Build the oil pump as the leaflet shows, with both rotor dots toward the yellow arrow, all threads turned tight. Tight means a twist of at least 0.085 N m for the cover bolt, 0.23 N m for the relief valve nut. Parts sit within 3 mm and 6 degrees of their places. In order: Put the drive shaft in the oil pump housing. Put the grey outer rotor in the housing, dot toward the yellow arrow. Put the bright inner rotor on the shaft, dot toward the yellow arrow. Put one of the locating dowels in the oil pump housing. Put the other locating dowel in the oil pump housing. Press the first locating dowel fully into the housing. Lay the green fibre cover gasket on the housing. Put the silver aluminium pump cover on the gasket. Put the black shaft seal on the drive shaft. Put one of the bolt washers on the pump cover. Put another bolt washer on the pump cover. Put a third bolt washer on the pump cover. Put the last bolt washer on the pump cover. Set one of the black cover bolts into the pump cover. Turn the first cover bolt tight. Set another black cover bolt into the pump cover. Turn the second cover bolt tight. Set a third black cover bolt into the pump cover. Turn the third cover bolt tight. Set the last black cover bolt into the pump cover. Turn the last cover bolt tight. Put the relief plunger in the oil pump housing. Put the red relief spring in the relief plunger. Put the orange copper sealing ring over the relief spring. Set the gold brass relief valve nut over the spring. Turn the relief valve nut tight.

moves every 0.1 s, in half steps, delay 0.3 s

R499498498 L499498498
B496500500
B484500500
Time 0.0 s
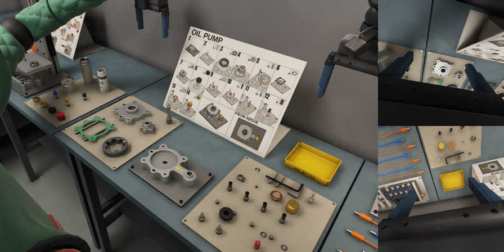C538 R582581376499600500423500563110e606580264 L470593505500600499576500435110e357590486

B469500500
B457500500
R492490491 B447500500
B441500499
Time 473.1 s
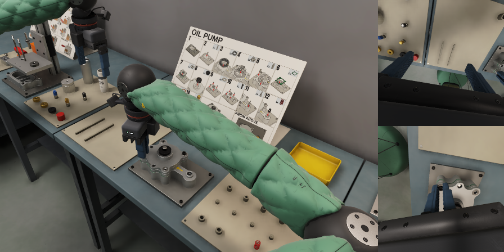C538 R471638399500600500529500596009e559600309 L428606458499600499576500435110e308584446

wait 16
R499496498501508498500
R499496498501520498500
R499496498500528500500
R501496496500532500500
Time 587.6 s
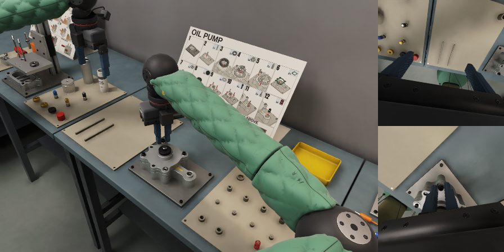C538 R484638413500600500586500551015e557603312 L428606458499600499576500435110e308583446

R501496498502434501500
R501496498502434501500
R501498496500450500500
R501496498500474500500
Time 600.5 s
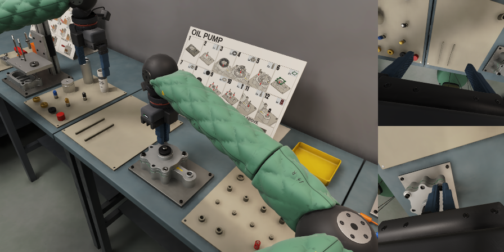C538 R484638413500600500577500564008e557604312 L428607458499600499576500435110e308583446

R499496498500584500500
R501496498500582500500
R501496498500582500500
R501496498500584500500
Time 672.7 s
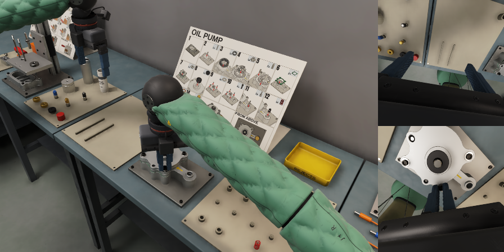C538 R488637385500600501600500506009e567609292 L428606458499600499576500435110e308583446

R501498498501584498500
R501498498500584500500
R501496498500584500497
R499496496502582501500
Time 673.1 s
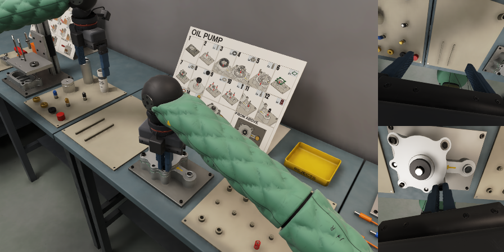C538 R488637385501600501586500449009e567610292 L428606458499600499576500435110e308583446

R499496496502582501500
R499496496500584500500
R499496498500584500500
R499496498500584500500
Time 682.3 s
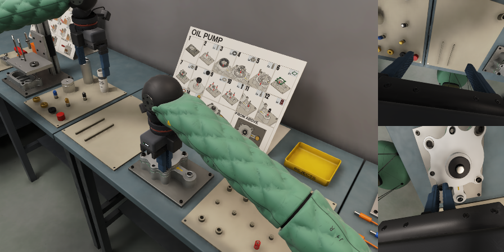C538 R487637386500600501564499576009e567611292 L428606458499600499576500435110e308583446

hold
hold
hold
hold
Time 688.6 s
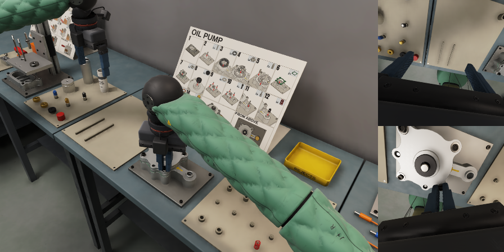C538 R488638385500600500599500484009e567609292 L428606458499600499576500435110e308583446

R501496498501570498500
R501496496500574500500
R501496496500574500500
R499496498500572500500
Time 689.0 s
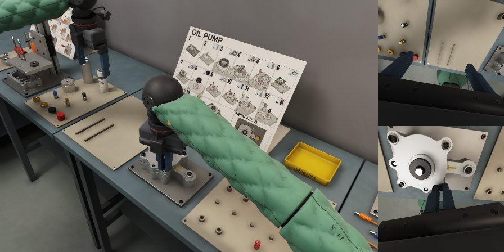C538 R488638385501600500588499453009e567609292 L428606458499600499576500435110e308583446

R499496498500572500500
R499496498500572500500
R499496498500572500500
R499496498500572500500
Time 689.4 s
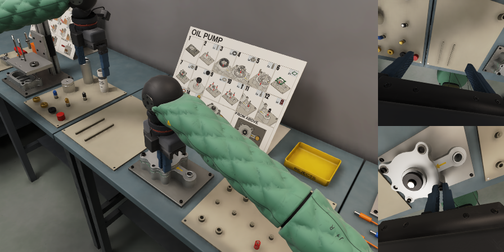C538 R488638384500600500553500415008e567610292 L428606458499600499576500435110e308583446

R499496498500572500500
R499496498500558500500
R499496498500530500500
hold
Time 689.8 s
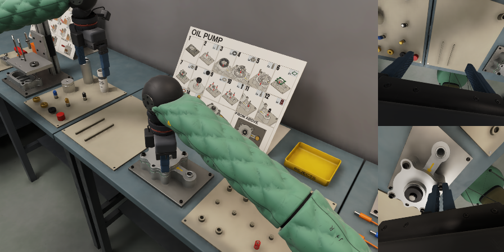C538 R487638384500600500504499400008e567611292 L428606458499600499576500435110e308583446

hold
R501498498500500500507
hold
hold
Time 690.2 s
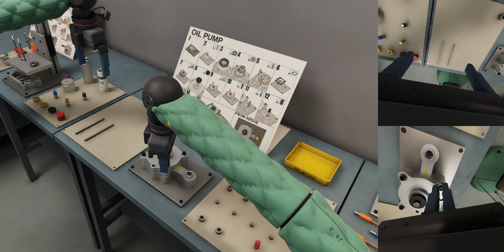C538 R487638384500600499484499401008e567611292 L428606458499600499576500435110e308583446

hold
hold
hold
hold
hold
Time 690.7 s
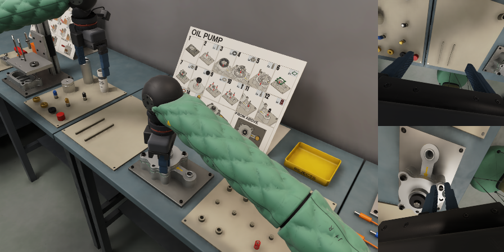C538 R487638384500600499484499401015e567611292 L428606458499600499576500435110e308583446

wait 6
R499496496500486500500
R499496496500462500500
R501496498500442500500
R501498498502436501500
R501498498502434501500
R499498496500436500500
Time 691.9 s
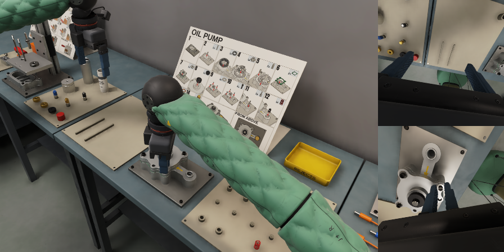C538 R487638384500600499501499400015e567611292 L428606458499600499576500435110e308583446

R499496498500436500500
R501496498500436500500
R501498498500434500500
R501498498500436500500
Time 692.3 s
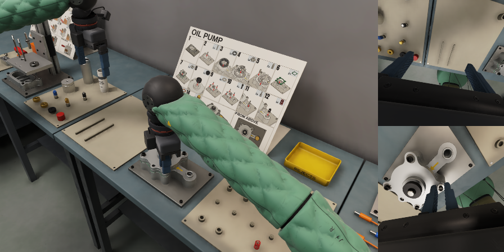C538 R488638384500600500546499411015e567611292 L428606458499600499576500435110e308583446

R501498498500436500500
R501496498502436501500
R501496498502434501500
R501498498500436500500
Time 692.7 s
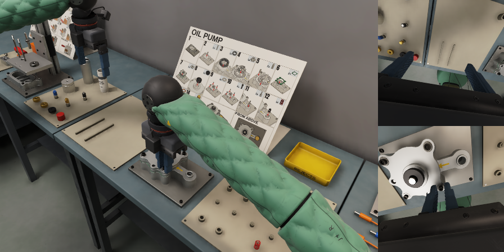C538 R488638385500600500581499441015e567610292 L428606458499600499576500435110e308583446

R499498498500436500500
R499498498500436500500
R501496498500436500500
R501496498500434500500
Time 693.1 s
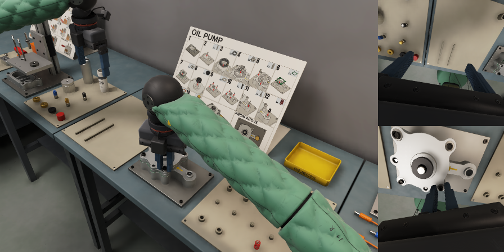C538 R488638385500600500599500484015e567610292 L428606458499600499576500435110e308583446

R501498496500436500500
R501498496500436500500
R501498496500436500500
R499496498502436501500
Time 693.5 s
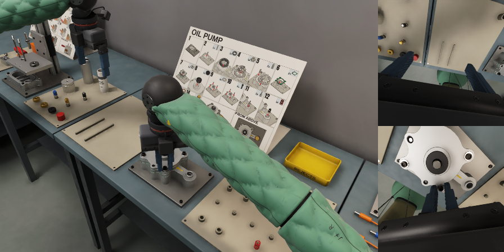C538 R488638386500600500595500530015e567610292 L428606458499600499576500435110e308583446

R499496498502436501500
R501496498500436500500
R501498498500436500500
R501498498500436500500
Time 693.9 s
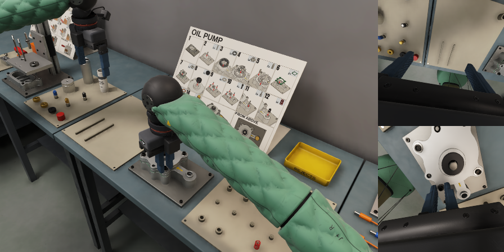C538 R487638386500600501571499570015e567610292 L428606458499600499576500435110e308583446

R499498498500436500500
R499496498500450500500
hold
R501498496500494500500
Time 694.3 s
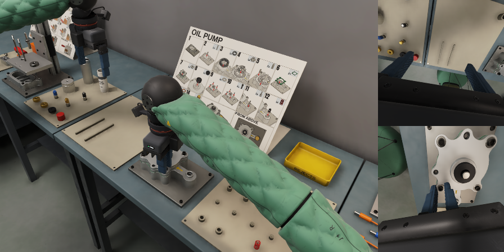C538 R487638386500600500532500595015e567610292 L428606458499600499576500435110e308583446

hold
R501498498
hold
hold
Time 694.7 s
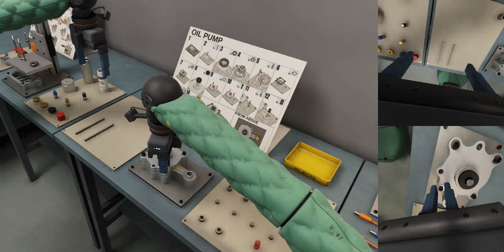C538 R487638386500600500516500599015e567610292 L428606458499600499576500435110e308583446

hold
R501496498500500500495
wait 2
R499498498500500500497
hold
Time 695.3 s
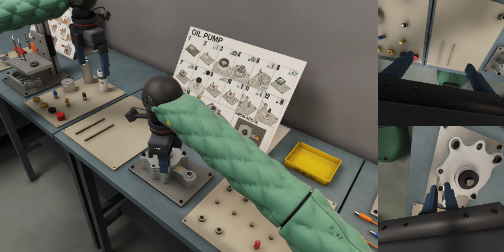C538 R487637386500600500516500599011e567610292 L428606458499600499576500435110e308583446

R501498498
hold
R501498498502500501497
hold
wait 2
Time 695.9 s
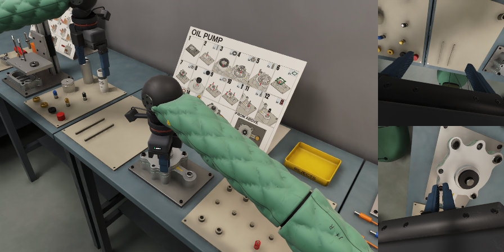C538 R487637386500600500516500599009e567610292 L428606458499600499576500435110e308583446

R501498498500500500500
hold
R499498498
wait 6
R499496498500518500500
R499498496500550500500
R501496496500574500500
R501496496502582501500
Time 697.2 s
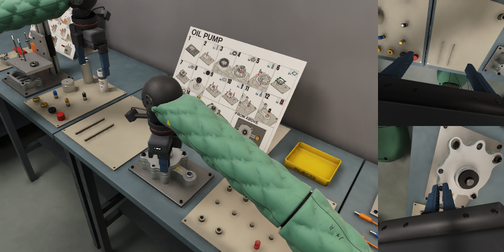C538 R487637386500600500517500598008e567610292 L428606458499600499576500435110e308583446

R501496498502584501500
R499496498500584500500
R499496498500584500500
R499496498500584500500
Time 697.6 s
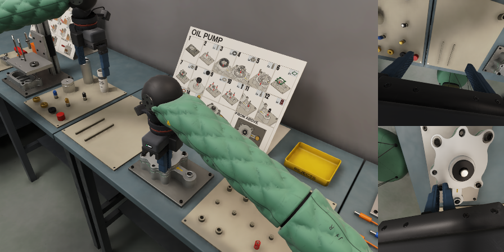C538 R487638386500600501563500578008e567610292 L428606458499600499576500435110e308583446

R501496498500584500500
R501496498500584500500
R501496498500582500500
R501496498500584500500
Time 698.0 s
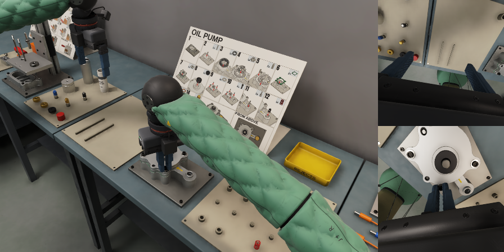C538 R488638386500600500596500528008e567611292 L428606458499600499576500435110e308583446

R501496498500582500500
R501496498500584500500
R501496498500584500500
R501496498501584498500
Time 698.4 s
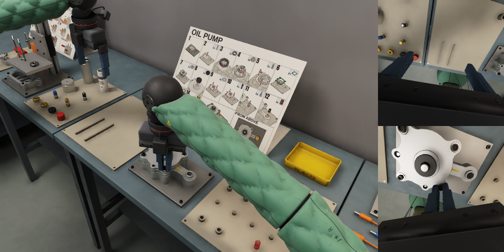C538 R488638385500600500595500470008e567612292 L428606458499600499576500435110e308583446

R501496498501582498500
R501496498500586500500
R499496496500584500500
R499496496500582500500
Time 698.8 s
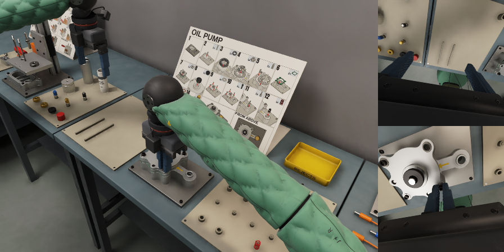C538 R488638384500600500561499421008e567612293 L428606458499600499576500435110e308583446

R499496498501582498500
R499496498500564500500
R499496498500534500500
hold
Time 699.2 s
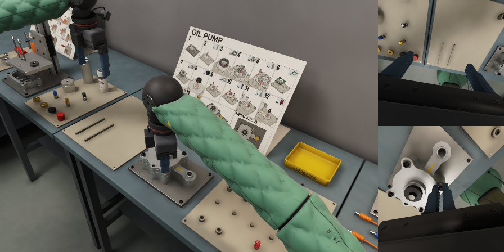C538 R487638384500600499506499400008e567613293 L428607458499600499576500435110e308583446

hold
R501498498500500500508
hold
hold
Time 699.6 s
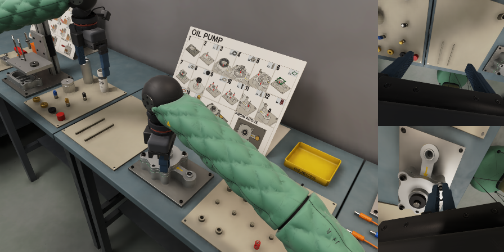C538 R487638384500600499484499401008e567613293 L428606458499600499576500435110e308583446

hold
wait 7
R499496498500486500500
R499496496500462500500
R501496496500442500500
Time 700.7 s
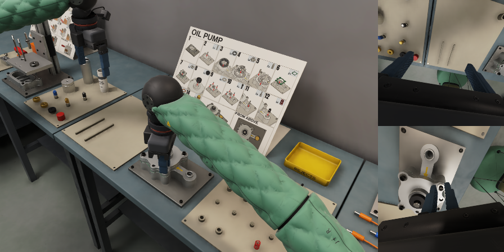C538 R487638384500600499483499401016e567613293 L428606458499600499576500435110e308583446

R501498498502436501500
R501498498502436501500
R499498498500436500500
R501496498500436500500
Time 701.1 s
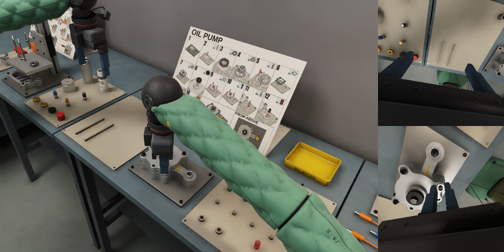C538 R488638384500600499513499401016e567613293 L428606458499600499576500435110e308583446

R501496498500436500500
R501498498500436500500
R499498498500436500500
R501498496500434500500
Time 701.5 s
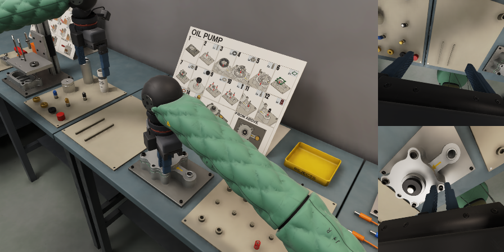C538 R488638385500600500556500417016e567613293 L428606458499600499576500435110e308583446

R501496496502434501500
R501496498502436501500
R501498498500438500500
R501498498500436500500
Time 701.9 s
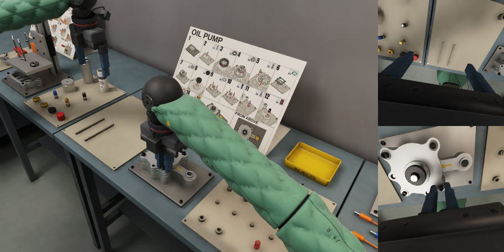C538 R488638385501600500587499451016e567612292 L428606458499600499576500435110e308583446

R499498498500434500500
R499496498500434500500
R499496498500434500500
R501498498500436500500
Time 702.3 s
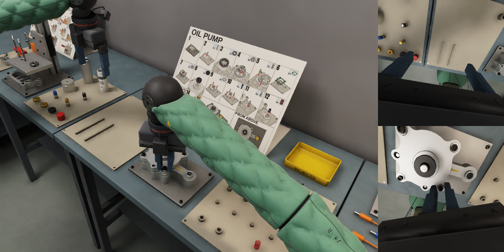C538 R488638385500600500600500495016e567612293 L428606458499600499576500435110e308583446

R501498496500436500500
R501498496500434500500
R501496498500436500500
R501496498500436500500
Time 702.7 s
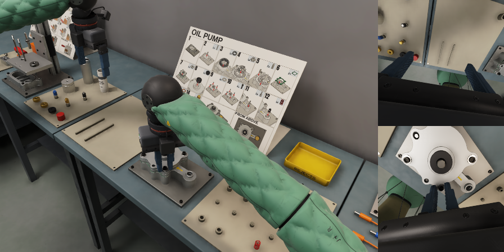C538 R488638386500600500591500541016e567612293 L428606458499600499576500435110e308583446

R499498498499436502500
R499498498501436502500
R501498498502436501500
R501496496500434500500
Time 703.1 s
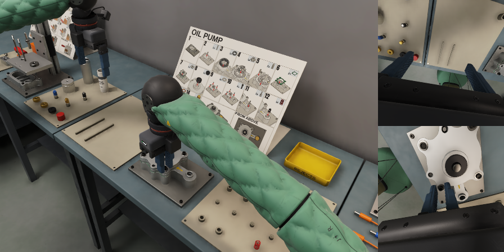C538 R487638386500600500564500577016e567611293 L428606458499600499576500435110e308583446

R501496498500450500500
R501498498500474500500
R501498498
hold
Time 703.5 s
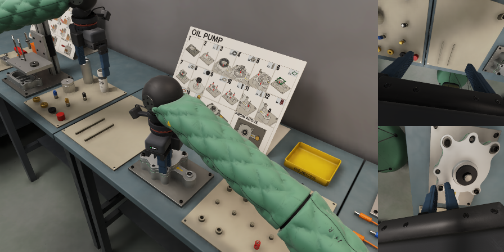C538 R487638386499600500523500597016e567611292 L428606458499600499576500435110e308583446

hold
hold
hold
hold
R499498498500500500495
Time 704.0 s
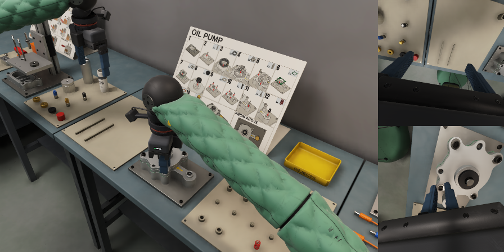C538 R487638386500600500516500599016e567611292 L428606458499600499576500435110e308583446

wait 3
R501496498502500501497
hold
R501496498500500500497
hold
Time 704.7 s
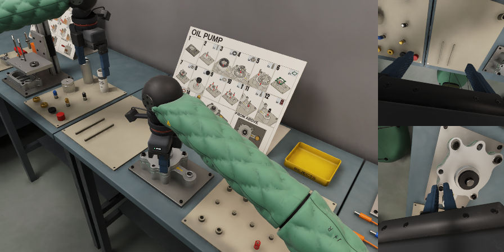C538 R487638386500600500516500599009e567611292 L428606458499600499576500435110e308583446

hold
hold
hold
hold
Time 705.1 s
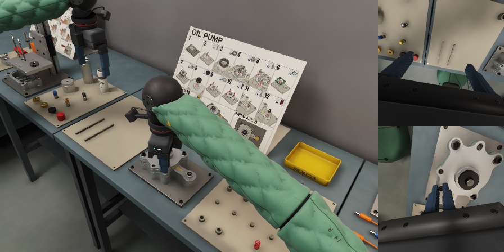C538 R487638386499600500516500599008e567611292 L428606458499600499576500435110e308583446

hold
R501496496
hold
hold
hold
R499496498
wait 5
R501496498500518500500
R501496498500550500500
R501496498500574500500
R501496498500582500500
R501496498500584500500
